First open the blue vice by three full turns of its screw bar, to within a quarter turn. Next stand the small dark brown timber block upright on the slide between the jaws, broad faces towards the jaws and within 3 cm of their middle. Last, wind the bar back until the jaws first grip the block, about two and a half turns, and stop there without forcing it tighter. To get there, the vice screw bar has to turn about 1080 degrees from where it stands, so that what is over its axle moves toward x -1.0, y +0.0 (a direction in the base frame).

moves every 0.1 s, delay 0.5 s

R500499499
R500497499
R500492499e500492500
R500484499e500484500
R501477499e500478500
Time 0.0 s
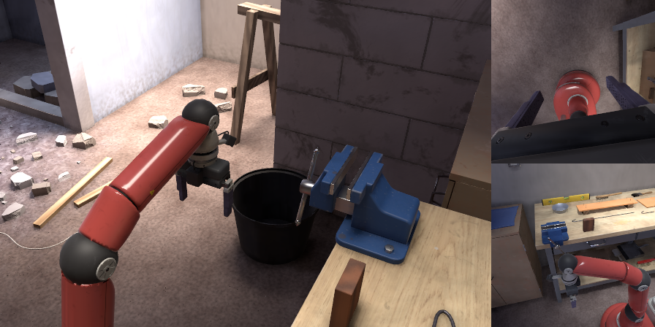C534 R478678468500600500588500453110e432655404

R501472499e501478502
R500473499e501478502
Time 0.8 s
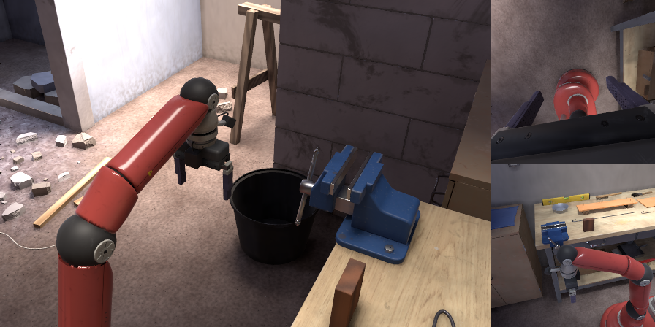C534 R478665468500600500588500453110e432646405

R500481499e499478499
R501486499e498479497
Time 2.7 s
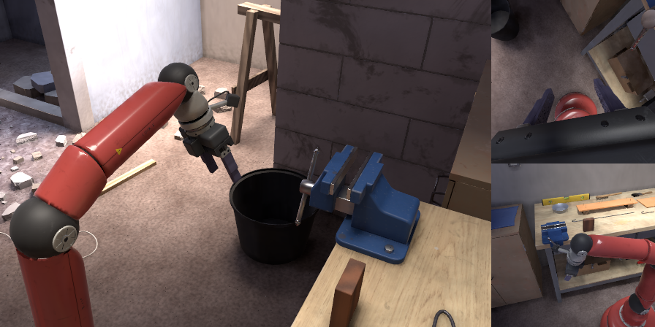C534 R492650460539592504561477424070e423625389

R523499483506518480500
R523498483506518480500
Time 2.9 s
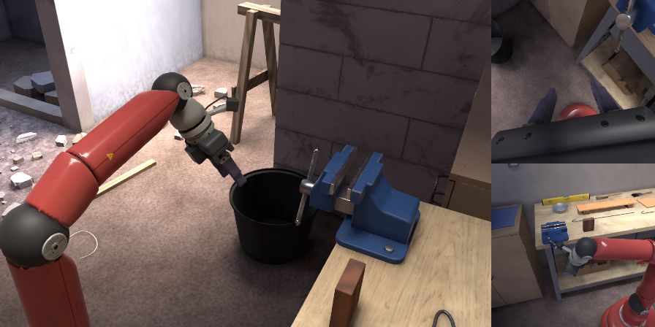C534 R497650456552585502547473416052e421625385

R523498483507518480500
R523498483507518480500
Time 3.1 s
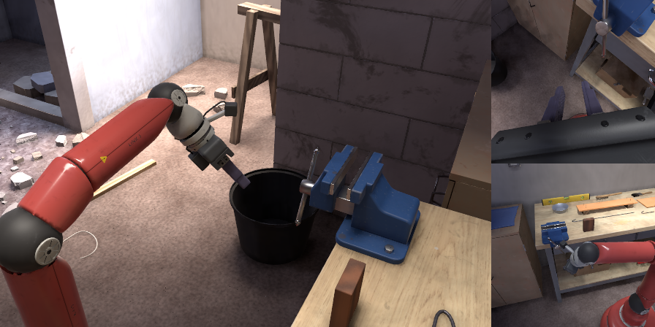C534 R502650454564577498532471410023e419625383

R522497483506518480500
R521497484506518480500
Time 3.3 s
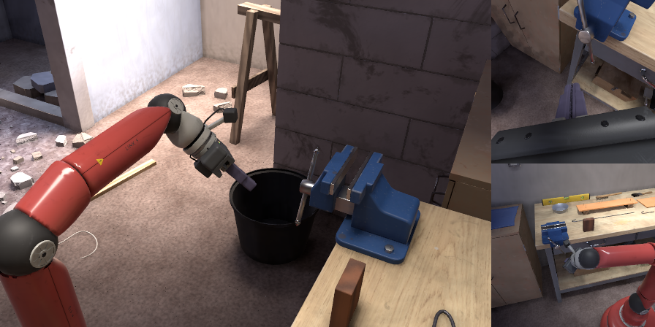C534 R507650450574567492516472405000e418625382

R521497483506518480500
R521496484506517481500
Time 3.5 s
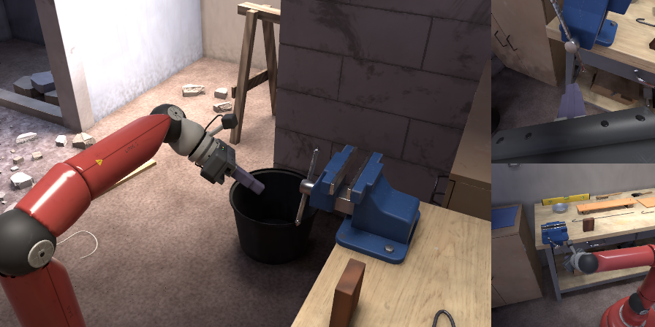C534 R511650447581556485499475403000e417625382

R520498486504511488500
R517499489
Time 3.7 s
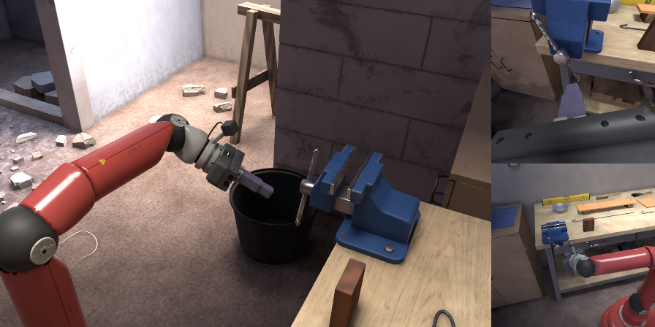C534 R516649443586545476483481403000e418625384

R510499492
R504499496500500500500
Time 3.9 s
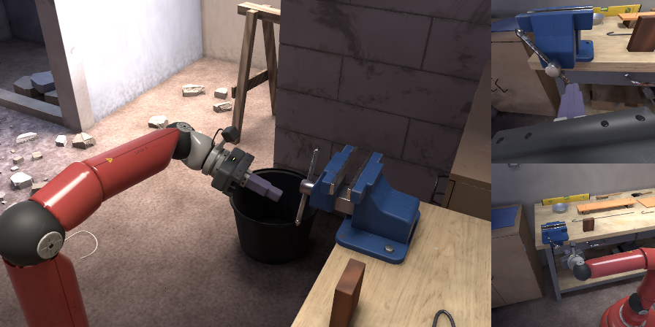C534 R520649440588534467469488406000e420625387

hold
hold
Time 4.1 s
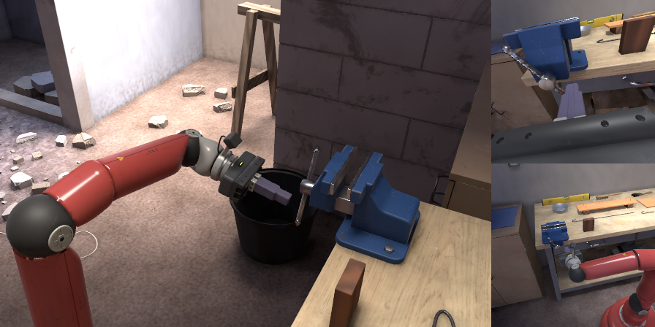C534 R524648437587523457456497410000e423625391

hold
hold
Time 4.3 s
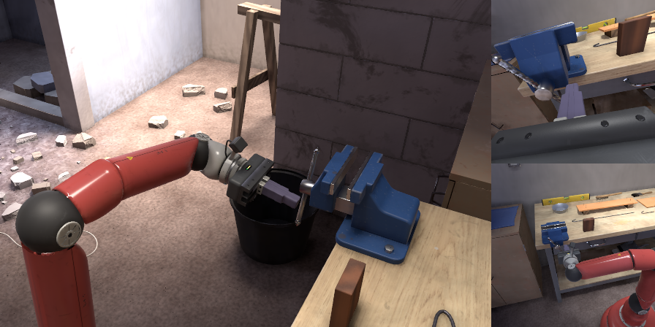C534 R528648435586521454453500412000e425625393

hold
hold
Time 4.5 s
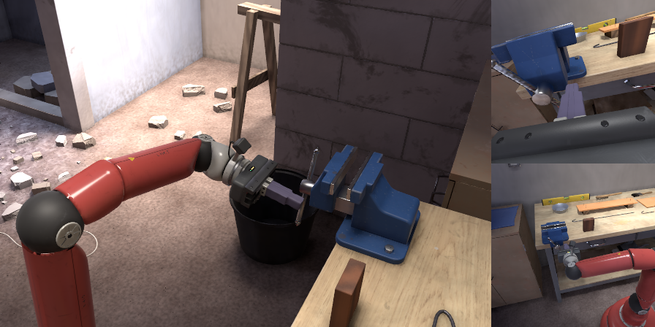C534 R529648434586521454453500412000e425625393

R500499498
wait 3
R502510503
R505520508
R510525517
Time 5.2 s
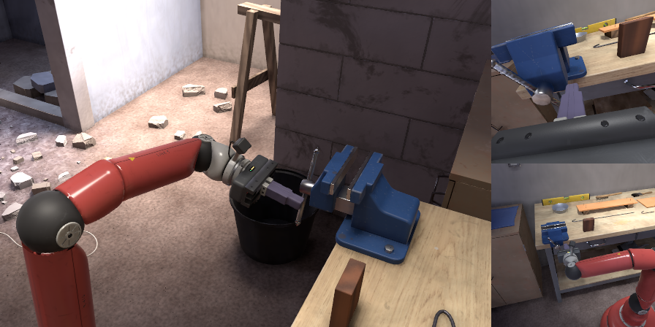C534 R529648434586521454453500412000e425625393

R513520525
R518511535
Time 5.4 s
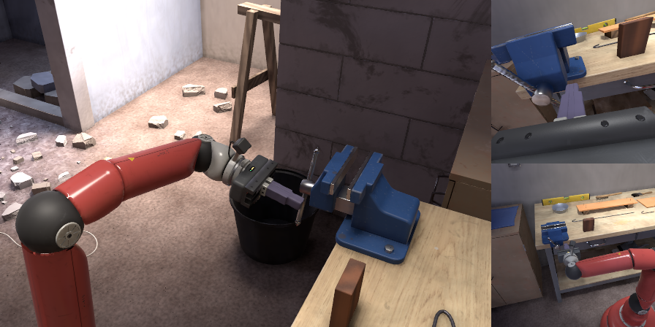C534 R529648434586521454453500412000e425625393

R522499541
R522482538
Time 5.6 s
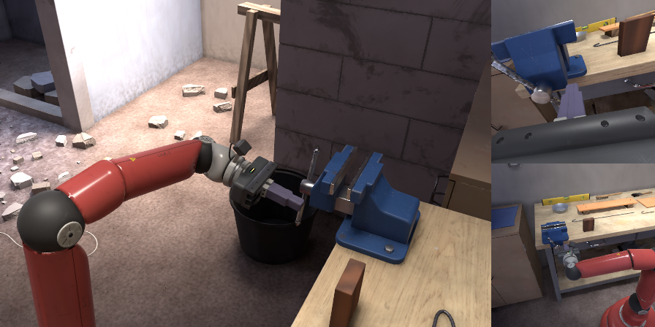C534 R530651435586521454453500412000e425625393

R519467530
R511458514
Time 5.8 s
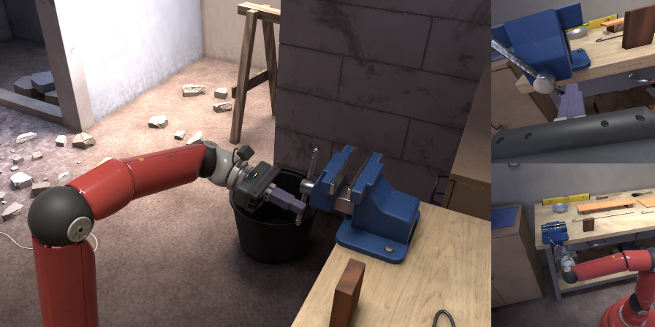C534 R531655438586520453452500412000e428625397

R498455491
R487458472
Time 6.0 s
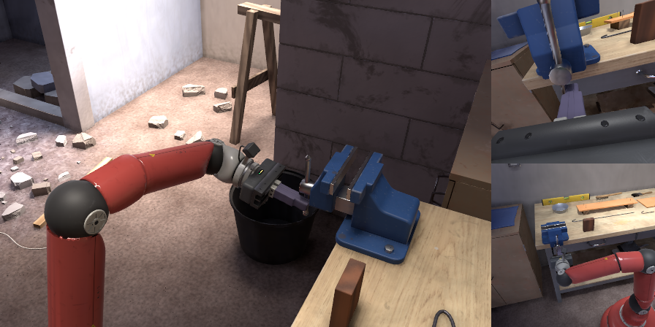C534 R535656444586520452451500413000e433627402

R479469459
R475492455
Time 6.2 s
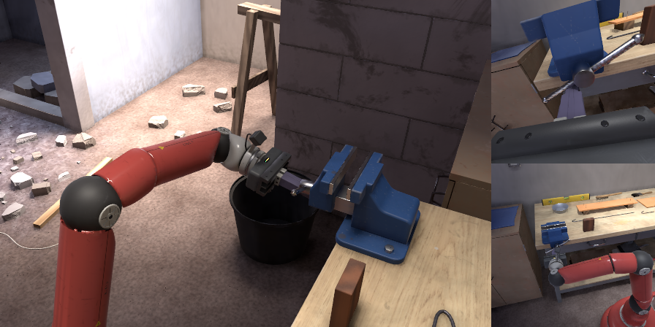C534 R538652451586521453451500413000e437628408

R475513458
R481531468
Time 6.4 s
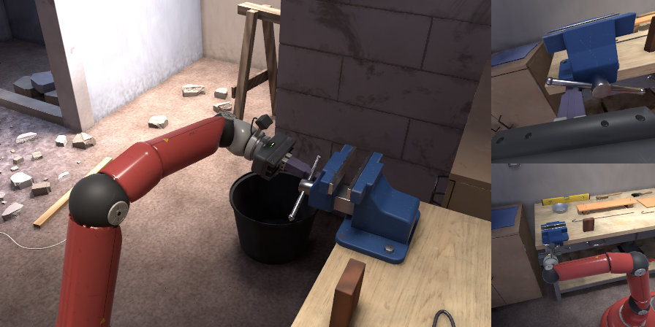C534 R540645453585522453452499412000e439629410

R490544484
R505547510
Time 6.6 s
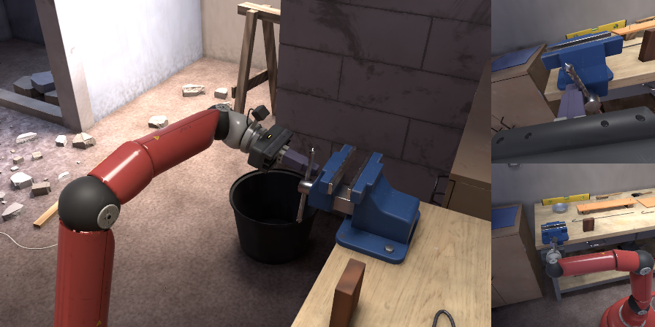C534 R537638448586522454453500412000e435628406

R514542525
R520524537
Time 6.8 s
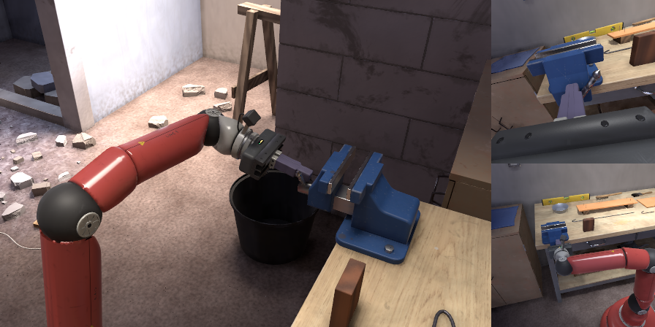C534 R533639441587521456455500411000e430626399

R522503543
R519480540
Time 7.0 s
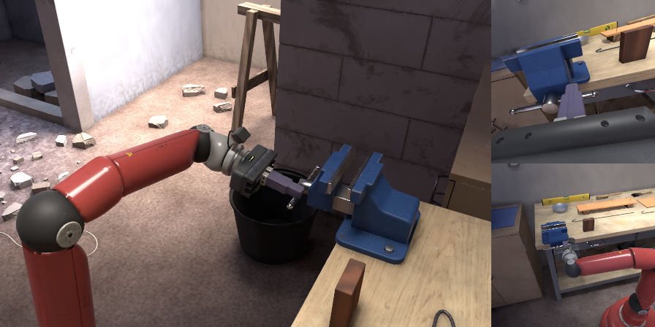C534 R529645435587520455454501411000e425625393

R516465533
R508456516
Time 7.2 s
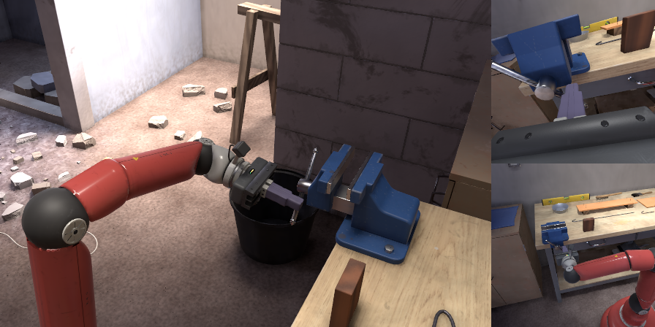C534 R530653438587519454453501412000e427625395

R496454493
R485460471
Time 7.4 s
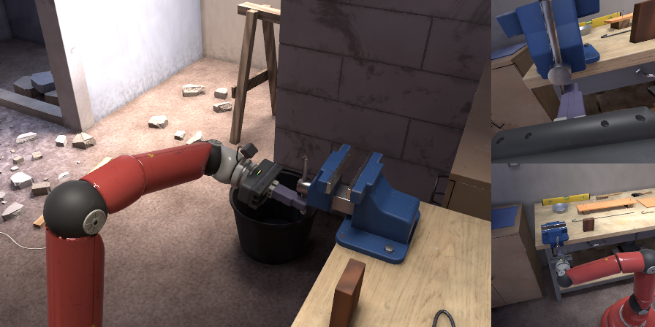C534 R534656445586520453452500412000e432626402

R478472459
R476495456
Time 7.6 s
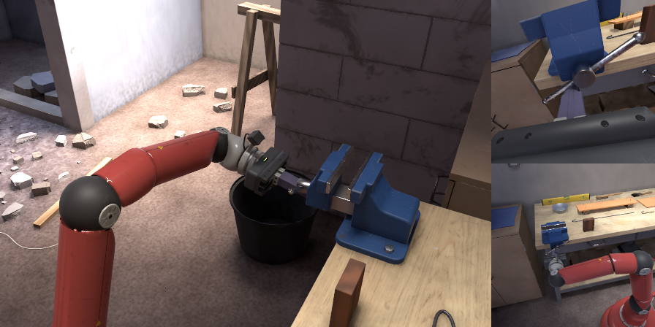C534 R537652451585521452451500413000e437628408

R478515458
R484532468
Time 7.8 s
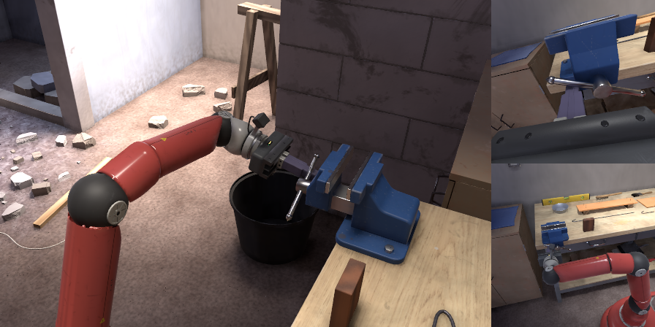C534 R538644455586521453452499412000e438629410

R492545483
R503548509
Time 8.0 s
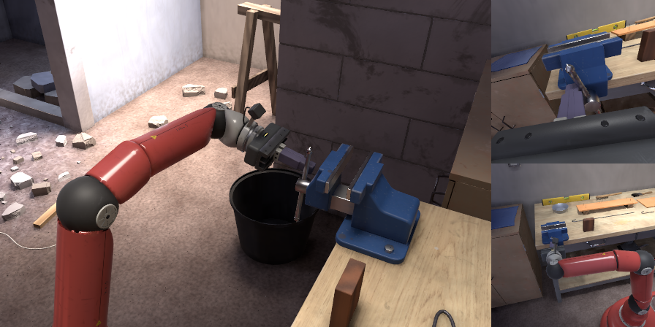C534 R535638449586522454453500412000e435628406

R510544524
R517527536
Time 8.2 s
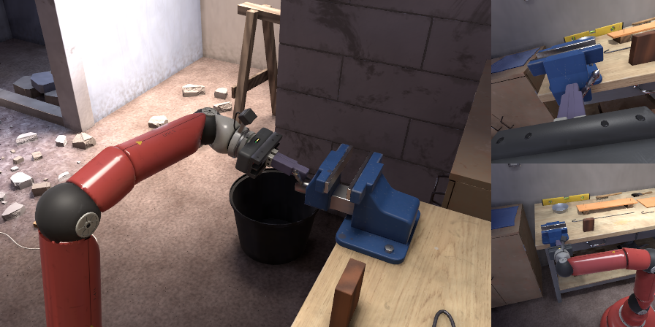C534 R531638442587521456455501411000e429626399

R522505542
R520481539
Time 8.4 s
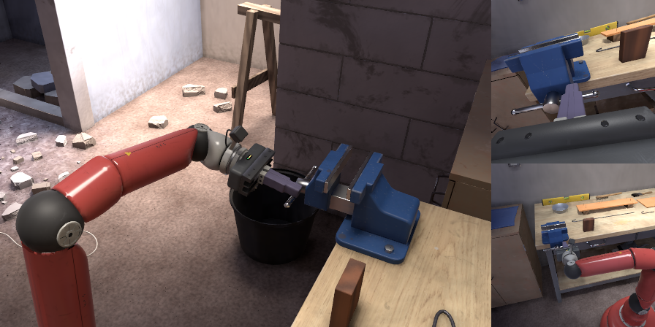C534 R528644436587519455454501411000e425625393

R516465532
R507455516
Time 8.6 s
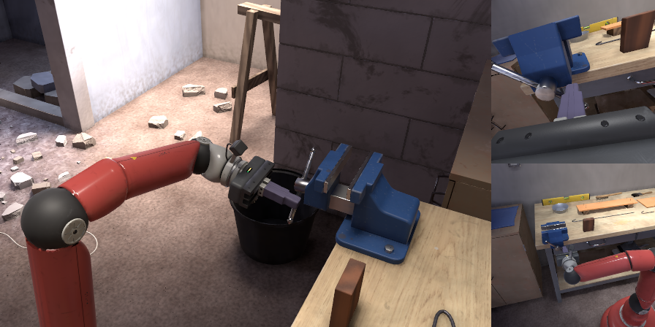C534 R529653438587519454453501412000e427625395

R497453497
R486458475
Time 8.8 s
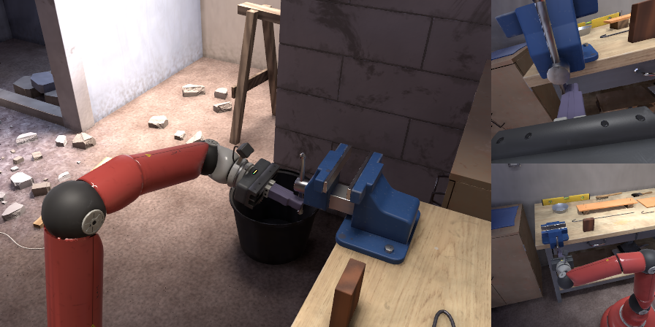C534 R532657445586519453452500412000e432626402

R479470461
R477494456
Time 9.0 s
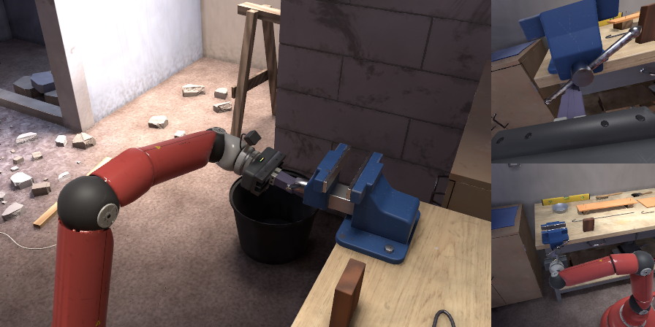C534 R535652452585521452451500413000e436628408

R479514458
R484528467
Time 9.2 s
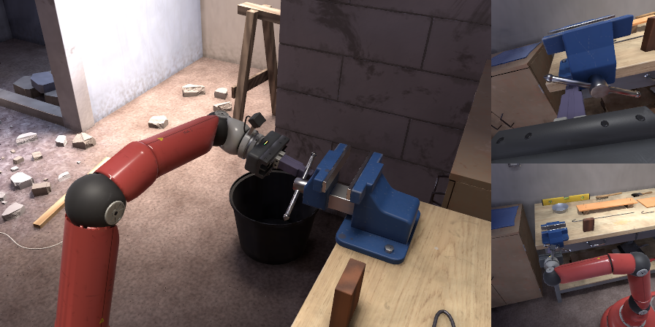C534 R536644455586522453452499412000e437629410

R492536483
R499538499
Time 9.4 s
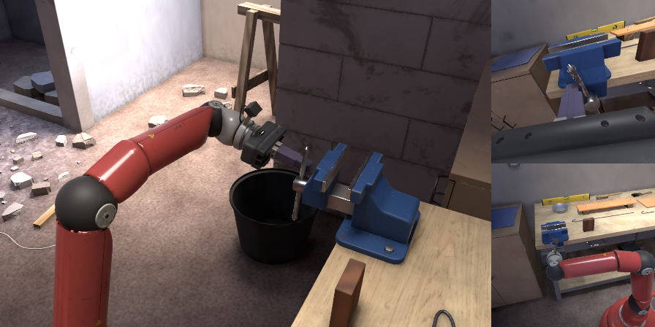C534 R533637450586521454453500412000e434627406

R500533507
R487522512
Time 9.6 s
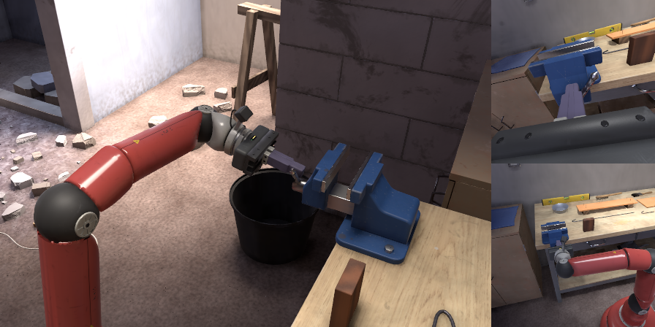C534 R529637443587521456454501411000e429626399

R473510516
R476501512
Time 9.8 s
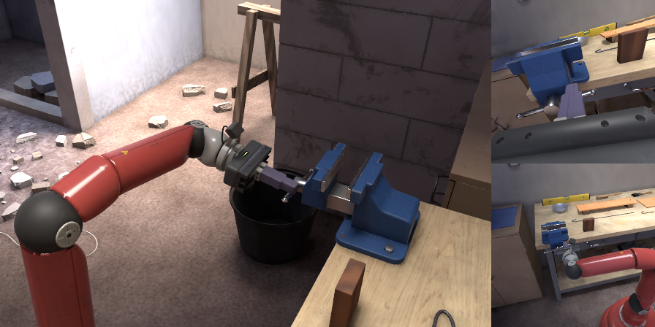C534 R526643436587520455454501411000e425625393

hold
R500500499
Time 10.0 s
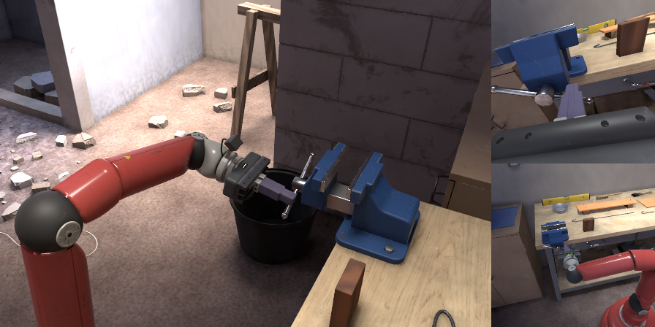C534 R526649437587519454453501412000e425625393

hold
hold
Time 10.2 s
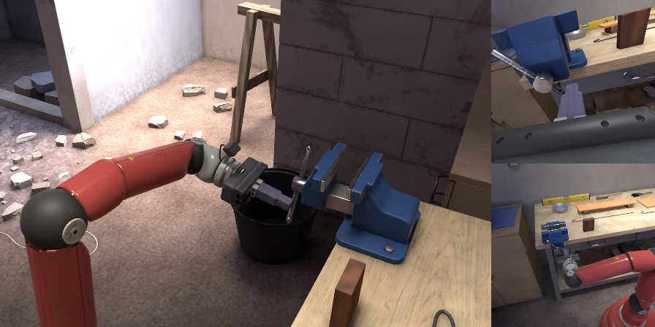C534 R523653440587520454453500412000e426625395

hold
R492495485501500501540
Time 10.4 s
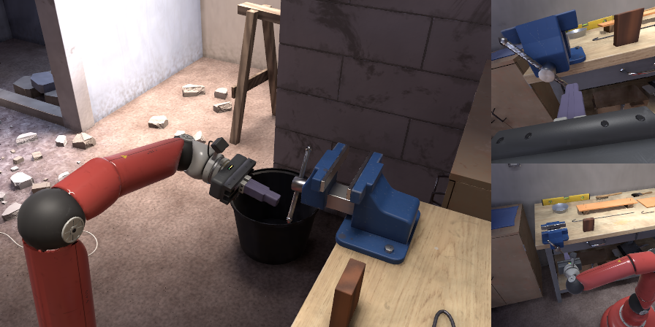C534 R518653442587520454453500412000e425625395

R484491470501500501540
R478485458501500501540
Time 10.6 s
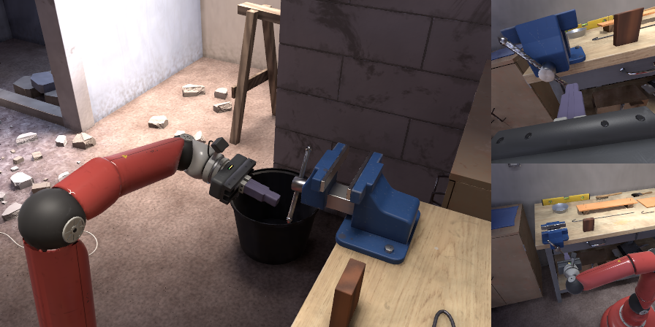C534 R518653442586520454453500412000e425625395

R479484457501500502540
R480484456501500502540e469506462
R484486456501501502540e470508464
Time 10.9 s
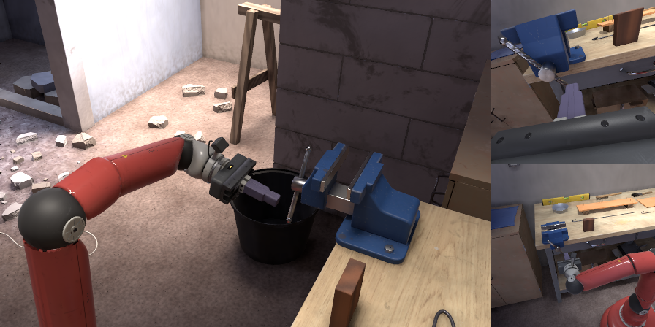C534 R518653442586521454453500412000e425625395

R492485455501501502540
R503485454501500502535
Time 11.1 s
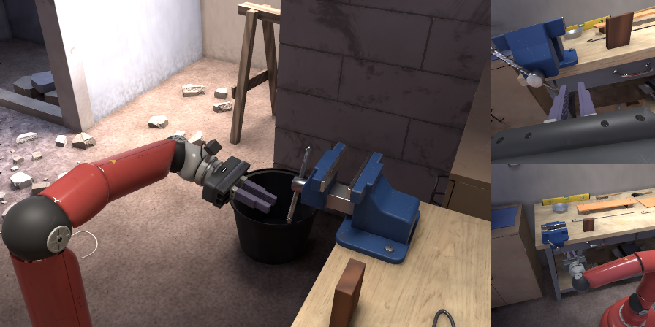C534 R514650435586522454453500412025e421625389

R513487456501500502500
R521490459
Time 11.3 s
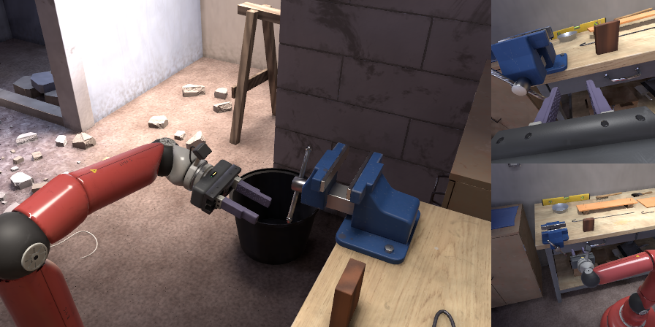C534 R509647426586523455453500412053e415625380

R528492465501500502500
R532493468
